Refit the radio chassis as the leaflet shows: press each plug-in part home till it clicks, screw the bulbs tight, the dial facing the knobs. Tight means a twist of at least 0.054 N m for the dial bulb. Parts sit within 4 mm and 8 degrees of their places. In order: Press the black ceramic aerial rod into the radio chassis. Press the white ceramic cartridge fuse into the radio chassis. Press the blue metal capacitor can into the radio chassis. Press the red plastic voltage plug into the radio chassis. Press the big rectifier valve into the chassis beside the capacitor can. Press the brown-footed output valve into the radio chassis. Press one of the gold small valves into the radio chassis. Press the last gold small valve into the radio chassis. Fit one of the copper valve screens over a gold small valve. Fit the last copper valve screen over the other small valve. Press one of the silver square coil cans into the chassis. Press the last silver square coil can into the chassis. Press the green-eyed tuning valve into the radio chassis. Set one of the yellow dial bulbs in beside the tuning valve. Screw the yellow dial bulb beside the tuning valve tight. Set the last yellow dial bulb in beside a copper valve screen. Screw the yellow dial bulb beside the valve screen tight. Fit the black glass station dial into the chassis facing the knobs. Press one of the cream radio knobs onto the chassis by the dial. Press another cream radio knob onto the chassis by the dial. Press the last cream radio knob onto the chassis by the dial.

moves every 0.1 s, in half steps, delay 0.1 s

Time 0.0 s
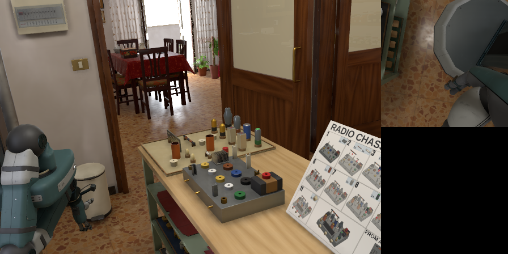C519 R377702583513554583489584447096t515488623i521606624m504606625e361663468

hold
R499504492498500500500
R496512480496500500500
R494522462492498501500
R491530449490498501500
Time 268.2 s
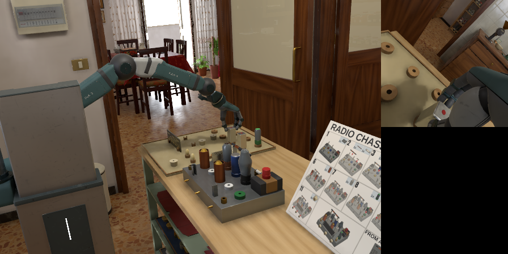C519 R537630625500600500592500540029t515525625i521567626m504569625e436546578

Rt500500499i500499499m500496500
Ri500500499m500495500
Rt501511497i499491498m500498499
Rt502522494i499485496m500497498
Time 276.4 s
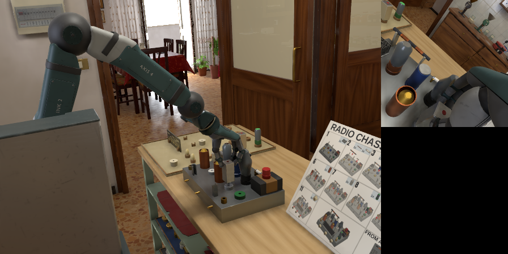C519 R522616504498600502593501536024t514527624i521565626m504567625e433509462

R498506500
R500506500
R500504500
R500504500
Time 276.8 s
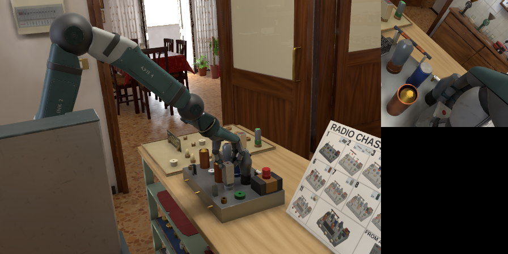C519 R522617504498600502593501536024t514527624i521565626m504567625e434509462

hold
R500504498
R500504498
R498504500
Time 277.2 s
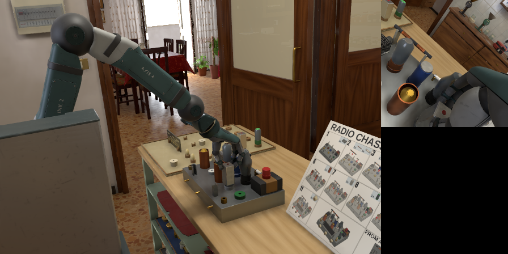C519 R522618504498600502593501536024t514527624i521565626m504567625e434510462

R498504500
R500504500
R500504500
R500504500
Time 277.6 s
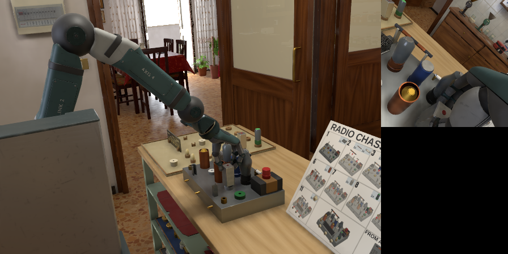C519 R522619504499600502593501536024t514527624i521565626m504567625e435510462

R500504500t505526492i499479492
R500506500
R500506500
R498508500
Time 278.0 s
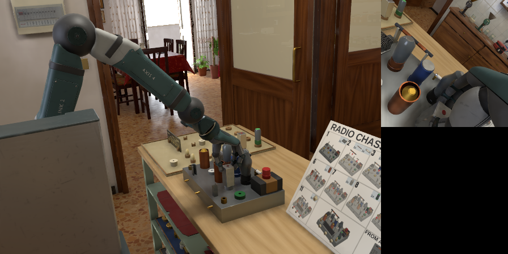C519 R522620504499600502593500536024t515527624i521565625m504567625e435510463

R500500500
hold
hold
hold
hold
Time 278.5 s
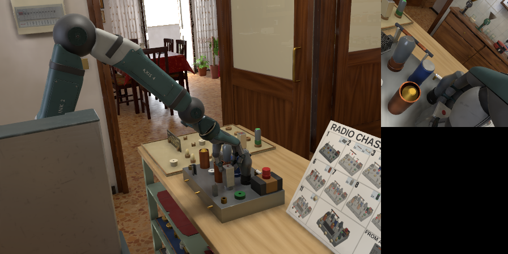C519 R522619504499600502593501536025t515526625i521566626m504567625e435510463

hold
R499500498t502516496i500487496m500496499
Rt500503500i500498500m500499500
Rt500498500i500502500m500502500
Rt500496500i499503500m500504500
Rt500494499i500506499m500506499
Ri500505499m500506500
Rt500498500m500501501
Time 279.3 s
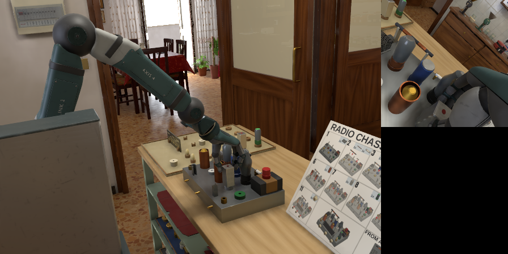C519 R522620504498600502593501536035t515521624i521571625m504572624e435510462

Ri500501500m500499501
Rt501501500
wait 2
R500494500
R500486500
